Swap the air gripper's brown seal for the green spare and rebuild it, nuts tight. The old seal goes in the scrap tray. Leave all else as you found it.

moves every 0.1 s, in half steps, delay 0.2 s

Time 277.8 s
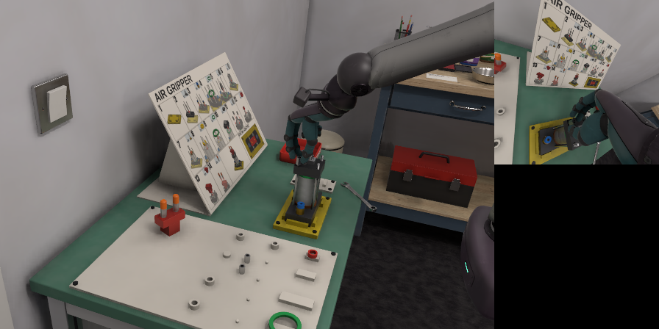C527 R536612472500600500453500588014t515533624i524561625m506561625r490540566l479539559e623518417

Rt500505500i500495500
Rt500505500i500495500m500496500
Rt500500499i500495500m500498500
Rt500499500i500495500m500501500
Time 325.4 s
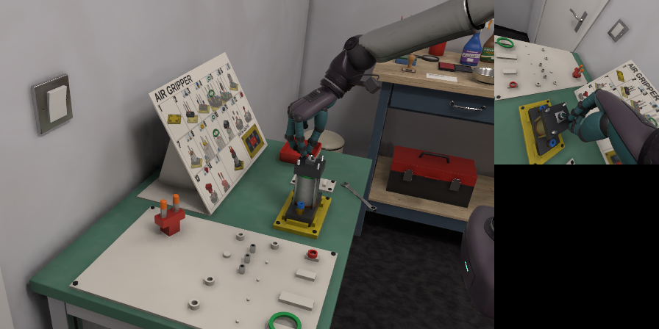C527 R540613483500600500408500460002t515537625i525553626m507554625r490543556l478541551e622518447

R502500500t500494499i499509499m500509500r500498503l500500503
Rt500497499i499506499m500504500r501497504l500499503
Rt500500499r500498506l501498505
Rt500501500i499500500m500498500r500500504l501499503
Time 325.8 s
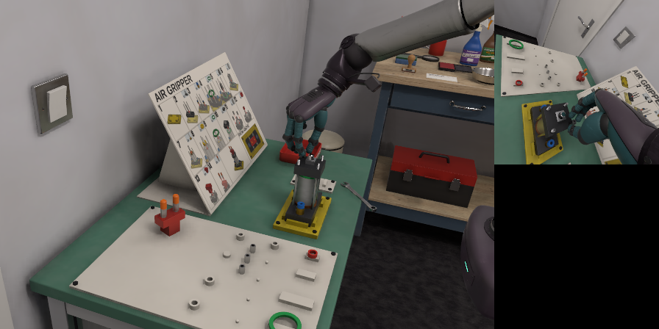C527 R540613483500600500410499457016t515531625i525561625m507562625r490542558l478541553e621519447

Rr500500504l500500503
Rl500500502
Ri500499500r500500502
Rr500500502l500500501
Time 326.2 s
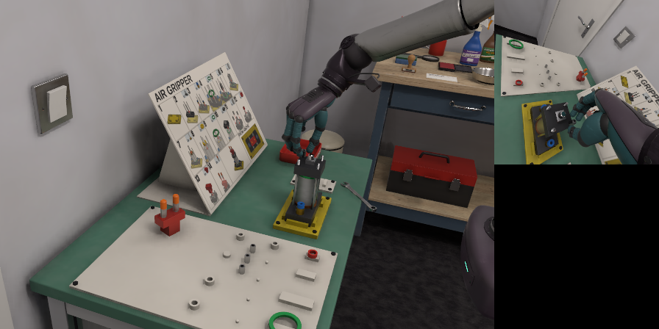C527 R540613483500600500410500457015t515532624i523562625m506561625r490540564l478540558e621519447

Rl500500501
hold
R502496498500506500500
R502488498500520500500
R502478498500542500500l501499501
R504474499500572500500
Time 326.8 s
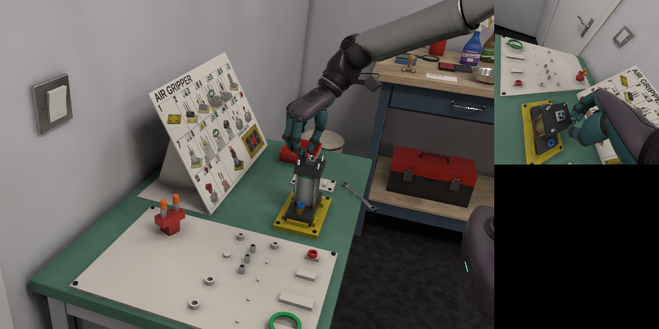C527 R540612483500600500408500460015t515532624i523561625m506561625r490540566l478540559e622518447

R504476499500594500500
R502482498502598500500
R502488498502590500500
R500492498502582502500e524496455
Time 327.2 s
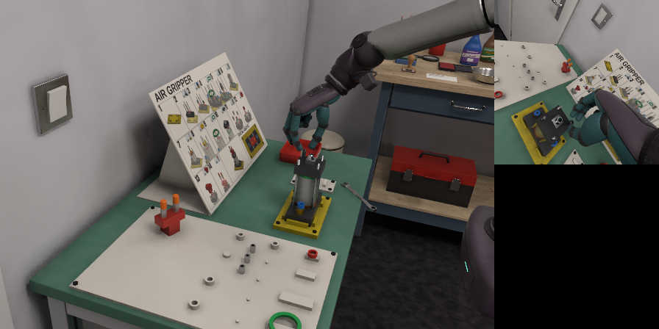C527 R540609483501600500400501503015t515532624i523561625m506561625r490540566l479539560e629516438

R500494500502576502500e513498461
R498496498500574502500
R498496498500574502500
R500498500502572502500
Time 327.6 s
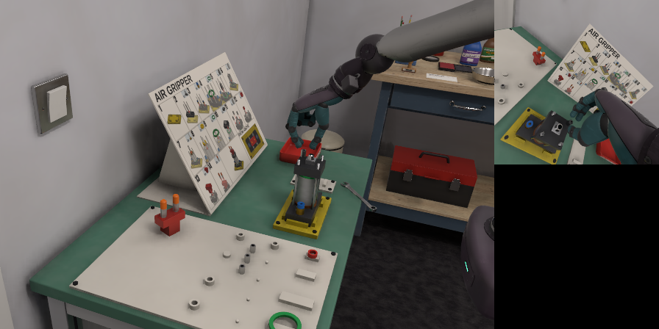C527 R540609482501600500410501544015t515532624i523561625m506561625r490540566l479539560e632515432

R500498502502576502500
R500498502502584500500
R498496502502594500500
R500496502502608500500
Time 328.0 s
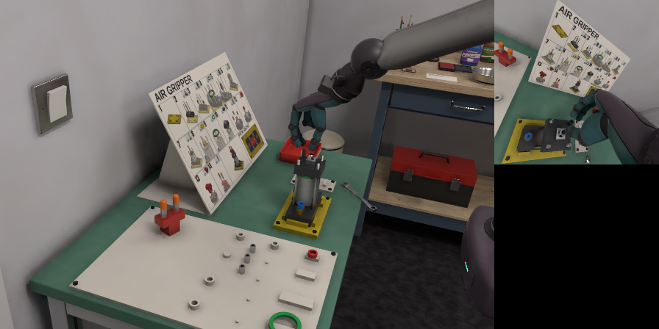C527 R540609482501600499435501576015t515532624i523561625m506561625r490540566l479539560e631515429

R499496504504624501500
R500498502504638501500
R500498500502646500500e364552446
R500504498502650500500
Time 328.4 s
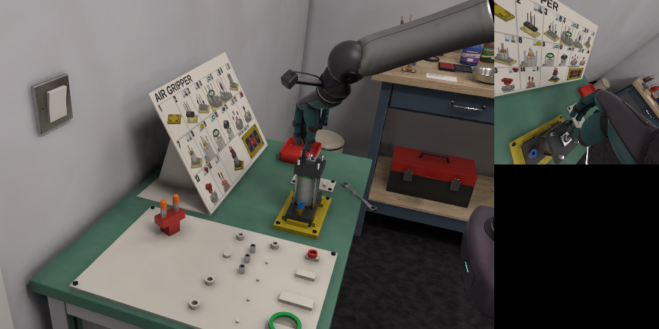C527 R540608482500600499493501600015t515532624i523561625m506561625r490540566l479539560e618518423

R502514498500652498500
R500522498498638498500
R500528498498620498500
R502524498498586500500
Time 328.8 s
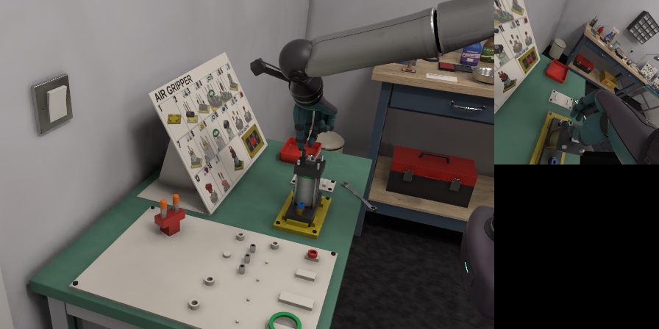C527 R540610483499600501568500573015t515532624i523561625m506561625r490540566l479539560e596529418

Rt500502500i500499500m500498500
R504508501t500505500i500496500m500496500
R502504500498508500500m500496500
R502502500t500505500i500496500m500496500
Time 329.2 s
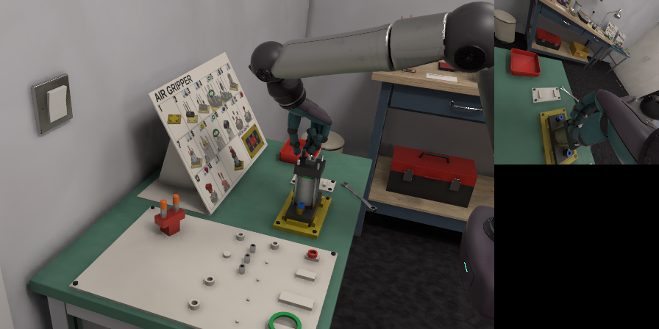C527 R540612482500600501590500544012t515533624i523560625m507559625r490540566l479539560e586535419

Rt500505500i500496500m500496500
Ri500501500m500496500
Rt500499500m500495500
Rt500503499i500498499m500499499
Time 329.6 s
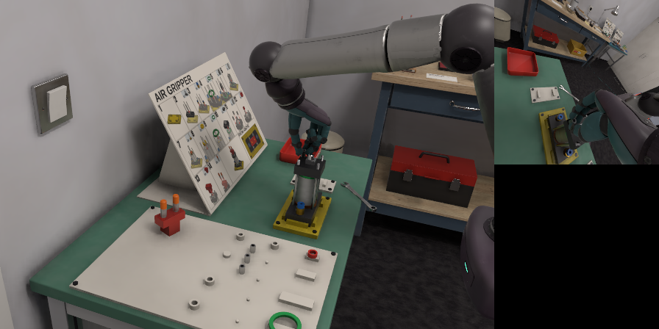C527 R540613482500600501590500543004t515538625i524557626m507555625r490540566l479539560e586536420

Rt500507498i499494499m500499499r500500499l500500499
Rt500510497i499493498m499498498r500500497l501500497
hold
R504500501500466500500i499495498r500500497
R504498501500422500500r500500497l500500497
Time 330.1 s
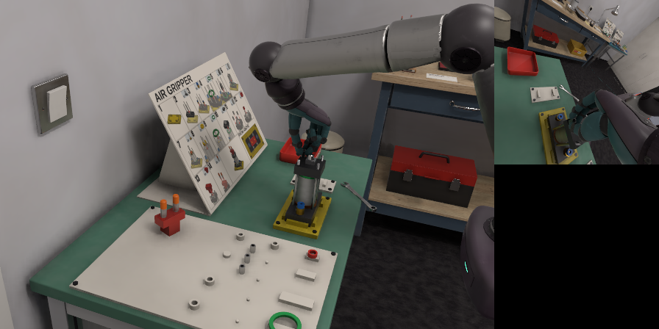C527 R539613482500600500590500543002t515539624i524557625m506554625r490540564l479539558e586536420

R506498501500382500500
R506498501500360500500t501509497i499495499m500497499r500500497
R504498501500352500500t501510497r500500497l501501498
R504498501500352500500t502512496i499494498l501501498
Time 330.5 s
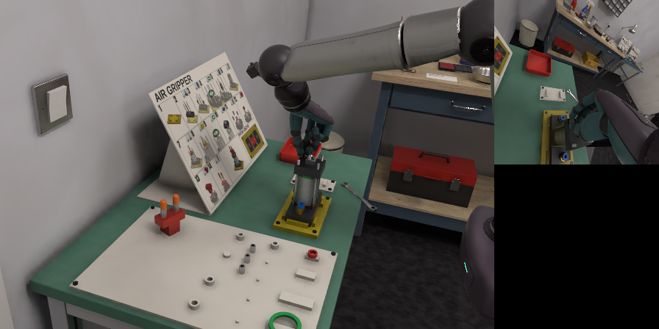C527 R540613482500600500565500576001t515539624i524556625m506554625r490540561l479539555e598528417

R504498501502362500500r500501497l500501498
R502498500502376500500
R502498500502394502500l500501499
R502498500502410502500
